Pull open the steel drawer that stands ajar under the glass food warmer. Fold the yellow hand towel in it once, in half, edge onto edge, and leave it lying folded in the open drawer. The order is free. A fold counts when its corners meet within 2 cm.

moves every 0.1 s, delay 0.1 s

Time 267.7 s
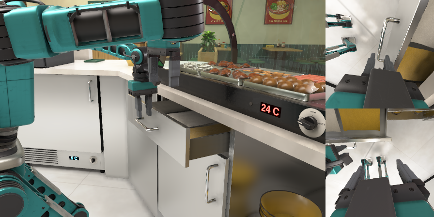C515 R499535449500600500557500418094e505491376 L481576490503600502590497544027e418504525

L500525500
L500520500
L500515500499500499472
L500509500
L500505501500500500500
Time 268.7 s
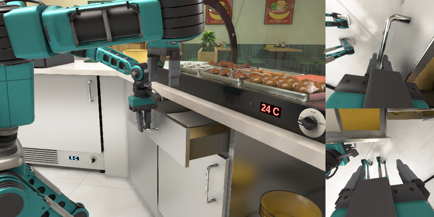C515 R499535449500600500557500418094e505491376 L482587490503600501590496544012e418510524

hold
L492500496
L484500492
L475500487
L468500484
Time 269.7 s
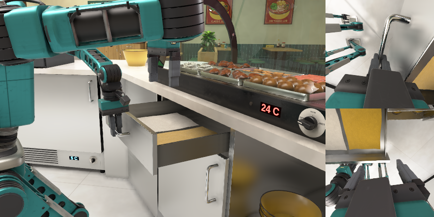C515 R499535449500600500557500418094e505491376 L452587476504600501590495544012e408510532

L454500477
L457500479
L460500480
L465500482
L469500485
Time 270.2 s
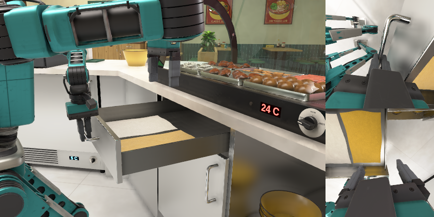C515 R499535449500600500557500418094e505491376 L429587465504600501590496544012e407512533

L474500487
L477500489
L482500491
L487500493
L493500497
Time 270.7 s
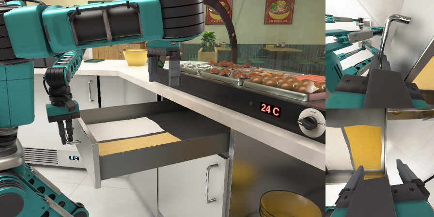C515 R499535449500600500557500418094e505491376 L418587460504600501590496544012e408517531

hold
hold
L499500500500501501518
hold
hold
L501500500
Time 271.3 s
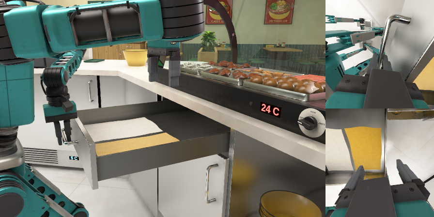C515 R498535449500600500557500418094e505491376 L417587459503600501590497544026e408517531

hold
hold
R500501502500500500475 L501498500
R498507512500501500500 L503488495e509491495
R497513525501502499460 L505476491
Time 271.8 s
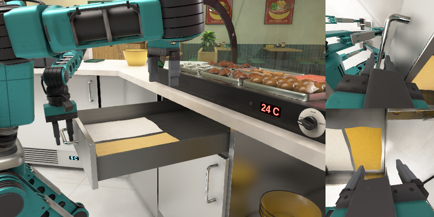C515 R498536451500600500557500418083e505491378 L418584458503600501590497544030e410515530

R496519537501504498460 L506464488500501500500
R494523543501504498460 L507457486500504500500
R494522540501504499460 L507460488500516501500
R496518534501503499500 L508466493499528501500
R496516532501503498500 L513474502498533501500
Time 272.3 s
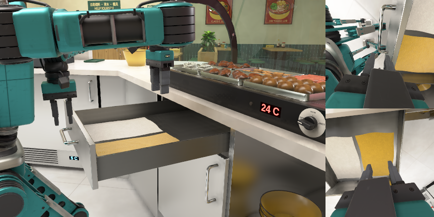C515 R496547471503600501551500414038e503496398 L422564452503600500598498521030e417502526

R496516532501503498500 L519482512498534502497
R496516532501503499500 L521491520498534502497
R496517531501503499500 L521498524498534501496
R496518530501503498500 L520505525498535501500
R496518530502503499500 L518511524499535501500
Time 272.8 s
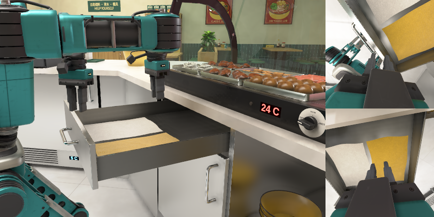C515 R494556489505600502546499411025e496500414 L433560463498600496591500458025e407499534

R497520528502503499500 L514517523499534501500
R497523524501502498500 L512520521499533501500
R497523518500502499500 L510519519499530501500
R499522512501502499500 L508517516499526501500
R500519506501502499500 L506513512499520500500
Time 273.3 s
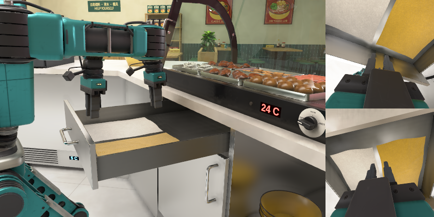C515 R493568500507600503542500409025e488506426 L439570474493600496553500415025e402504536

R500515503 L505510509499515500500
R500508501 L503506505500509500500
L501502502
L500499500500500500500
hold
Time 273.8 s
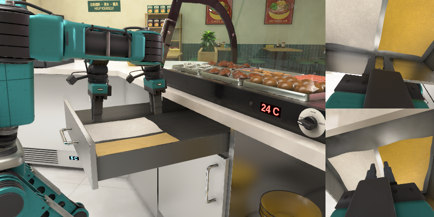C515 R493573501508600503541500409025e487508426 L441572476492600496540500408025e402505537

R500503499 L501503500
R502517497 L503517501
R503532496 L505532501500499500500e505512496
R504538496 L505538501e506517494
R502536496 L504536501
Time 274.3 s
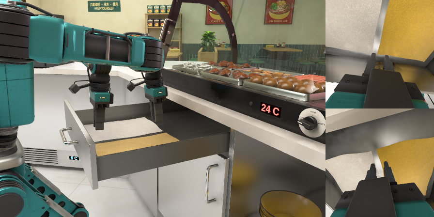C515 R494584500508600503541500409025e487514426 L443584477492600496541500409025e403510535

R501529498 L502529501
R501522499 L501521500
R500514500 L500514499
R500508500 L500509500
R500504500 L500504500
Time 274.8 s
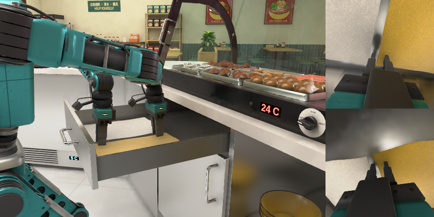C515 R494594499508600503541500409025e484520427 L443594477492600496541499409025e404516534

R500503500501500500500
hold
R500503500500500500500
hold
hold
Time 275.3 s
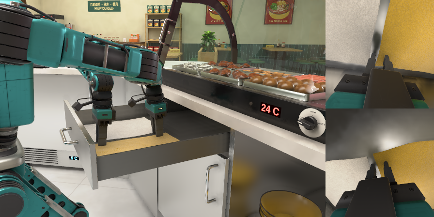C515 R494594499508600504541500409025e484520427 L443595477493600496541499409025e404516534

R500503499500500500488 L500502500501500501487
R501503498500500500475 L500502499501500501475
R501503497 L501502498
R501503497 L500502498500499501500
R501503497 L500502498
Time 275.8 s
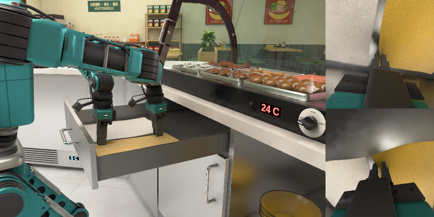C515 R494594498508600503541500409005e485520426 L444594476493600496542500409002e405517533

R501503497 L500502497
R502503496 L501502497
R502503496 L501502497
R502503497500500500500 L501502497
R502502497
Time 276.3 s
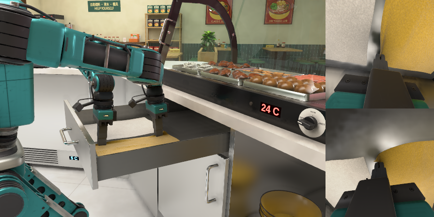C515 R495594497508600504541500409002e487520424 L444594474492600497542500409002e406517532

R502498496 L500497498
R503492495 L501491496
R505483491 L504483490
R507479486 L507479485
R507480483 L508480484
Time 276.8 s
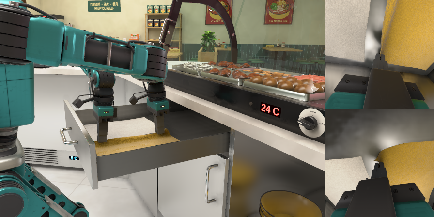C515 R497588493508600504541500409002e491516419 L446588470492600496542500409002e409514530

R507483485 L507483485
R504490491 L504490491
R502497497
R500500500
hold
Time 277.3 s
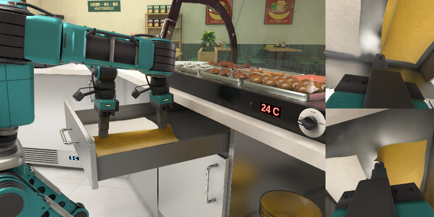C515 R499584488508600504541500409002e495513414 L448583466492600496542500409002e413513528

hold
R504495491 L504495491
R509490481 L509490481
R514489473 L513489474
R515492470 L515492470
R515499468 L516498468
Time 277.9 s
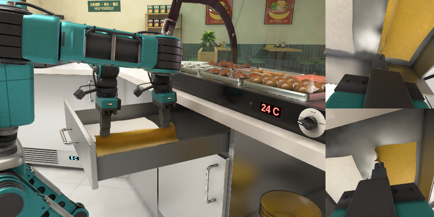C515 R503580480508600504541500409002e500510403 L452580457492600496542500409002e421512520

R515507468 L515506468
R514513471 L514513471
R512516475 L512517475
R509517480 L509517480
R507517484 L507516485
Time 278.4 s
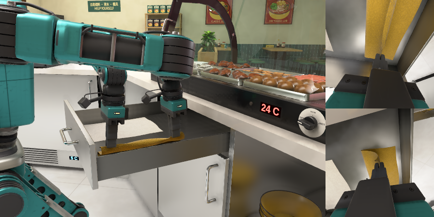C515 R510585464508600504541500409002e504512390 L459585442491600497542500409002e430517506

R505514489 L505514489
R504511492 L504511492
R502506496
L500501499
L500500500
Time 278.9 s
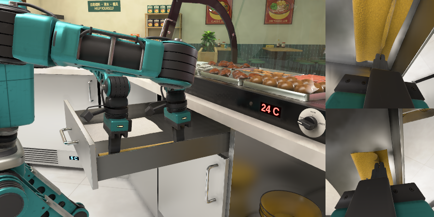C515 R512591459508600504541500409002e504514387 L462591437492600496542500409002e431520502

hold
R500500500
R501500498 L500500499
R502500495500500500516 L501500497500500500516
R502500496
hold
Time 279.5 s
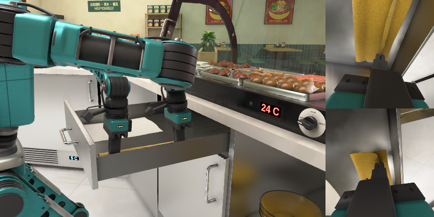C515 R513591458508600504541500409004e504514385 L462591436492600496542500409004e432520501

hold
hold
hold
R500498500 L500498500
R500487501 L500487501
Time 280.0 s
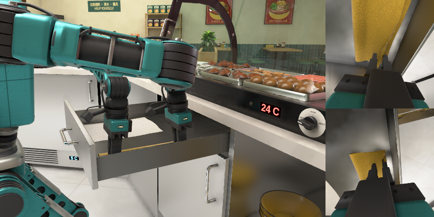C515 R513591458508600504541500409018e504514385 L462590436492600496542500409018e432520501

R499473502500500500535 L498473502500500500535
R496461505 L495461504
R494453508500500500540 L492453506500500500540
R493453511500500500540 L489454509500500500540
R492459513500500500532 L487459510500500500539
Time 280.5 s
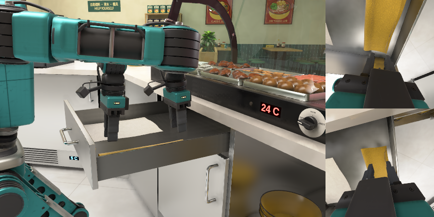C515 R511569461508600504541500409047e505505386 L458569439492600496542500409039e431509507

R493467513 L489467510
R495475510 L491475508
R497487505 L495487504
R499496501 L499496501
hold
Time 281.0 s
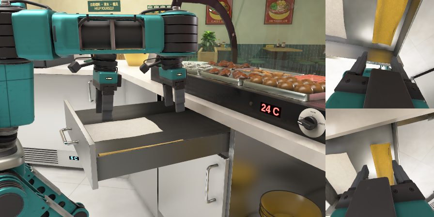C515 R508558465508600504541500409070e505500390 L455558443492600496542500409069e429503512

hold
hold
hold
hold
hold
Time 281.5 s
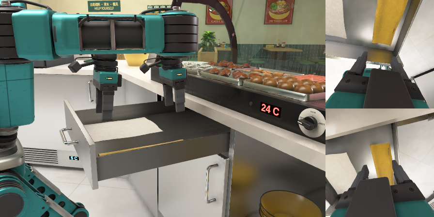C515 R508558465508600504541500409070e505500390 L455558442492600496542500409069e429503512

hold
hold
hold
hold
hold
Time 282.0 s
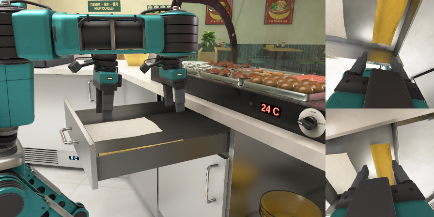C515 R508558465508600504541500409070e505500390 L455558442492600496542500409069e429503512

done
